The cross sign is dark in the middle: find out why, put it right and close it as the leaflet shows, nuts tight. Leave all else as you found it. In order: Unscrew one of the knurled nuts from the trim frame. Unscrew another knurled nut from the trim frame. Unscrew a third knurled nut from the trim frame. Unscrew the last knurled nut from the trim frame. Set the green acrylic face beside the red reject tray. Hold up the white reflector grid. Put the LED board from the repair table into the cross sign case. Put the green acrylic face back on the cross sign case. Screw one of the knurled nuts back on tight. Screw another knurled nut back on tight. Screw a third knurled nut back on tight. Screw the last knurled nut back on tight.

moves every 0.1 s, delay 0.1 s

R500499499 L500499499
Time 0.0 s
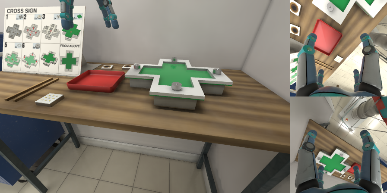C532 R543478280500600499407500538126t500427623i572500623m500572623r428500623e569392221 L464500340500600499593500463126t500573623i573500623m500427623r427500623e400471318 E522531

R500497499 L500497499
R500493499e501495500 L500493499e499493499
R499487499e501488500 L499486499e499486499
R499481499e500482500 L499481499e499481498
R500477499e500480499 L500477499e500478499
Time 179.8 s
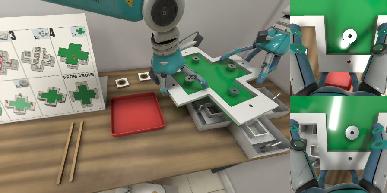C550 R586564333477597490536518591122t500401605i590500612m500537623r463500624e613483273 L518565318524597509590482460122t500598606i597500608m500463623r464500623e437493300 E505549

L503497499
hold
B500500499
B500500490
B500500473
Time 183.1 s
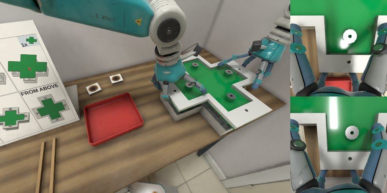C550 R588571335476597490535518592122t500401605i590500612m500537623r463500624e608488275 L520572319523597510590482461122t500598606i597500608m500463623r464500623e441497297 E505549

R496501499 L502499498
R496503498 L502502498
R496504498 L502503498
R496503498 L502502498
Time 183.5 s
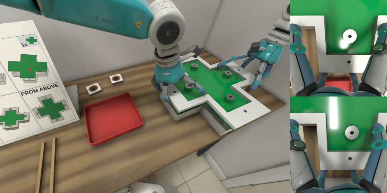C550 R588572335476597490535518592122t500401605i590500612m500537623r463500624e607489275 L520573319523597510590482461121t500598606i597500608m500463623r464500623e441497297 E505549

R497503498 L502501498
R497503498 L503501499
R497503498 L503502499
R496503499 L502501499
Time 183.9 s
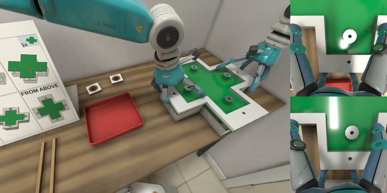C550 R588574335476597490535519592122t500401605i590500612m500537623r463500624e606491275 L520575318523597510590482461122t500598606i597500608m500463623r464500623e441498296 E505549

R496501499 L502499499
hold
R497498498
hold
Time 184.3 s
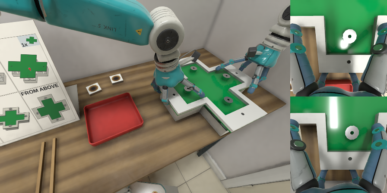C550 R588575335476597490535518592122t500401605i590500612m500537623r463500624e606491275 L520576318523597510590482461122t500598606i597500608m500463623r464500623e442499296 E505549

hold
hold
R499499500 L500498498
R500500500 L499500498
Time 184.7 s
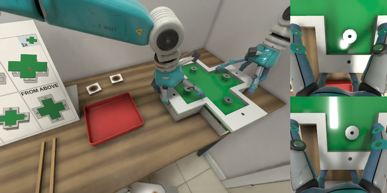C550 R588575335476597490535519592122t500401605i590500612m500536623r463500624e606491275 L520576318524597510590482461121t500598606i597500608m500463623r464500623e441499296 E505549

R500502500 L498502498
R501503500i503500498 L498503498
R501504499 L498505499
R501505499 L499506499m500502500
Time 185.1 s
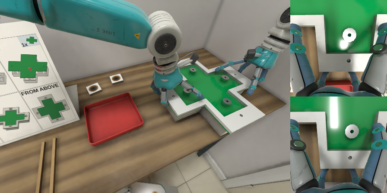C550 R588578335476596489534519592121t500401605i591500611m500535623r465500624e604493276 L520578318524597510590482461120t500598606i597500608m500464623r465500623e441500296 E505549

R500506499i503500498m500499500r501500500 L500506499r501501500
R499505499 L500504498m501501500r501501500
R499502499i503500498 L500502499m501501500r500501500
hold
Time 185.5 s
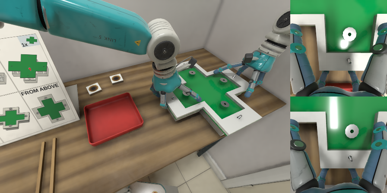C550 R588581335476596489534519592121t500401605i594500609m500536623r464500624e601495276 L519581318524597510590482461120t500598606i597500608m500464623r465500623e442501295 E505549

R500498499
L500497498
hold
hold
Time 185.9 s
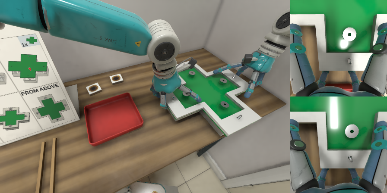C550 R588581335476596489534519592121t500401605i595500609m500536623r464500624e601495276 L520581318524597510590482461120t500598606i597500608m500464623r464500623e442501295 E505549

R502499500t500516512i479500513m500499500 L497499498t500484512i478500514m500501500
R506498501t500536518i465500515 L494498496t500465518i464500516
R507494502t500534515 L492494495t500466514
R507490503t500524506i479500504 L492490496t500477506i479500505
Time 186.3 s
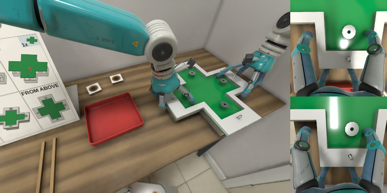C550 R590580336476596490534518592090t500431622i567500623m500535623r465500624e600495277 L518580317524597510590482461090t500569622i569500622m500465623r465500623e439501295 E505549

R506484502t500512502i486500501 L494484497t500487501i498500501
R504478501t500498501i488500500 L497479498t500489500
R502474500t500493500i488500500 L499473499t500488500
R501472499i488500500 L499471499t500487500
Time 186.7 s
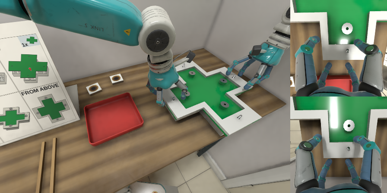C550 R592572337476597490534518592086t500435624i551500623m500535623r465500624e605490276 L516572316524597510590482461074t500552623i566500623m500465623r465500623e436497298 E505549

R500473499i488500500 L499472499t500488500
R500477499i488500500 L500477499t500489500
R500486499i488500500 L500486499t500488500
R500494499t500514500i496500499m500492498r508500498 Lt500498499i493500501m500507498r506500499
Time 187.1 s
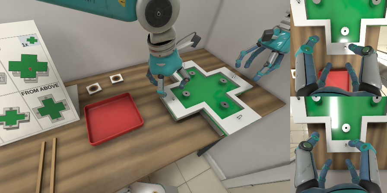C550 R592563337476597490535518592089t500433623i537500623m500535623r465500624e610485275 L516563316524597510590482461059t500537623i567500623m500465623r465500623e434492300 E505549

Rt500512500i497500500m500497500r503500500 L500498499t500494498i482500502m500516496r516500496
Rt500517500i497500500 Lt500497500i493500500m500502500r502500500
Rt500516499 Li491500499
Rt500514500 Li492500499r494500502
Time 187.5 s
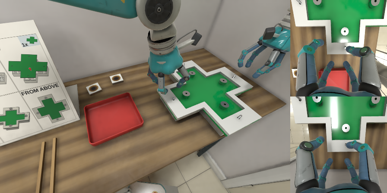C550 R592563337476597490534519592066t500453623i533500623m500532623r468500624e610484275 L516563316523597510590482461048t500532623i555500624m500471622r471500622e434492300 E505549

Rt500512500 Li490500500
Rt500506500i498500499m500498499r502500499 Li488500500
Rt500507499i488500497m500488497r512500497 Li489500500
R500497499501499499500t500502500i499500500m500498500r502500500 L500497499499496500500t500496500i488500500m500504500r504500500
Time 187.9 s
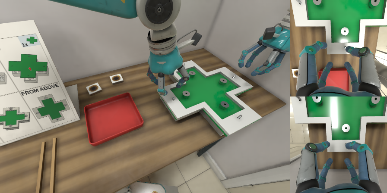C550 R592563337476597490534519592051t500464623i529500622m500529622r471500623e610484275 L516563316523597510590482461050t500532623i542500623m500469623r468500623e434492300 E505549

R499492500t500505500i499500501m500499501r501500501 L501493498496486499500i488500500
R498487500502498498500t500504500r498500501 L502488498493474499500t500498499i497500499r503500499
R497484500502498497500t500505500 L503484498491464499500t500493498i491500497m500510497r511500497
R498482501502497497500t500502499i498500499m500497499r503500499 L503481498490457500500t500499500i495500500m500501500r501500500
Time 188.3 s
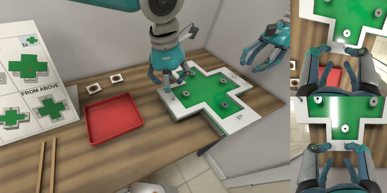C550 R591559337479597491533515593045t500469623i528500623m500528623r472500623e612481274 L517559316521597509598479496040t500527622i532500623m500474623r474500622e435492300 E505549

R497479501502497497500t500507498i488500496m500488496r512500496 L503479497489453500500t500496499i491500498m500506498r506500498
R496476501503497496500t500501500i499500500m500499500r501500500 L503478497490451500500t500502501i498500501m500496501r496500501
R496475501503496496500t500505499i493500498m500494498r506500498 L504478497491451500500i500500501
R496473502503495496500t500499501i506500502m500506502r494500502 L504478497491450501500
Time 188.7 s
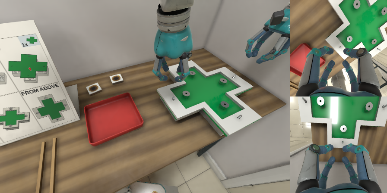C550 R590550338485599494528510595036t500473622i523500622m500522622r478500622e615475274 L518550315515599507575484564038t500526623i527500623m500474622r475500622e438491300 E505549

R495473502502495495500 L504479498491450501500m500498501r498500501
R495472502502496495500 L504479498493450501500
R495473501503496496500 L503479498494450502500
R496475501503496496500 L503478498494449502500e513500497
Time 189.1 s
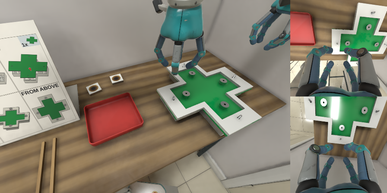C550 R588539339492600497522505597041t500473623i527500623m500527623r473500623e616468274 L519542314509600504512495599041t500527623i528500623m500472623r472500623e443490300 E505549

R497478501502497496500r499500500 L504478497495449502500e514502496
R496481501501497497500 L504480497496451503500e514499497
R497484500501497497500 L503481498497455503500
R498485500501498497500 L503483498497460502500
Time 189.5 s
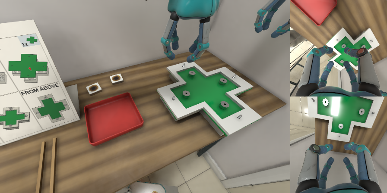C550 R587531340497600499518501598041t500473623i528500623m500527623r473500623e616463274 L521533314503600502444500583041t500527623i528500623m500472623r472500623e449490298 E505549

R498488500501498498500 L502486498498469502500e506488502
R498491500 L501490498499480502500e504487503
R499495500 L500495499500490501500
R500497499
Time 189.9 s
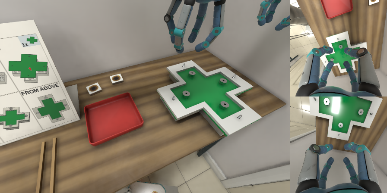C550 R587528340499600500516500599041t500473623i528500623m500527623r473500623e615461275 L521530314500600500420500560041t500527623i528500623m500472623r472500623e451486299 E505549

hold
hold
hold
R500499499
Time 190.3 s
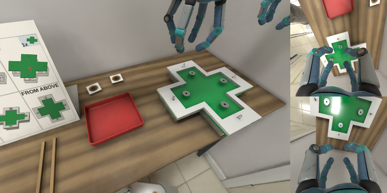C550 R587528340499600500516500599041t500473623i528500623m500527623r473500623e615461275 L521530313500600500420500560041t500527623i528500623m500472623r472500623e451486299 E505549

R500502499 L500501499
R500508499e500511500 L500507499e499503502
R500515499e501521500 L500515499e498508503
R500521499e501527499 L500521499e498513503
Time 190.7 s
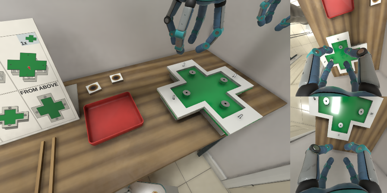C550 R587529340499600500516500599041t500473623i528500623m500527623r473500623e615462275 L521531313500600500420500560041t500527623i528500623m500472623r472500623e451485300 E505549

R500523499e501527500 L500523499e499516502
R500522499e501526500 L500521499e499517502
R499520499e500525500 L500520499e499517502
R499519499e501524500 L500520499e499518502
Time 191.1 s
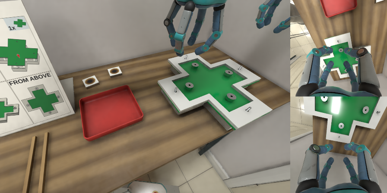C550 R587530340499600500516500599041t500473623i528500623m500527623r473500623e616465275 L521531313500600500420500560041t500527623i528500623m500472623r472500623e450483300 E505549

R500521499e501525500 L500521499e499519502
R500521499e501526500 L500521499e499519502
R500522499e501527500 L500521499e499519502
R500521499e501526500 L500521499e499519502
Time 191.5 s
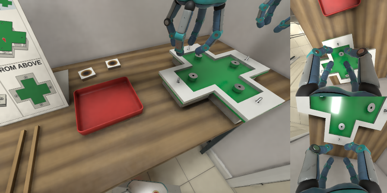C550 R587529340499600500516500599041t500473623i528500623m500527623r473500623e616466274 L521531313500600500420500560041t500527623i528500623m500472623r472500623e450481301 E505549

R500520499e501526500 L500520499e499518502
R500517499e501524500 L500517499e499516503
R500512499e502519500 L500512499e499511503
Re501511500 Le499504502
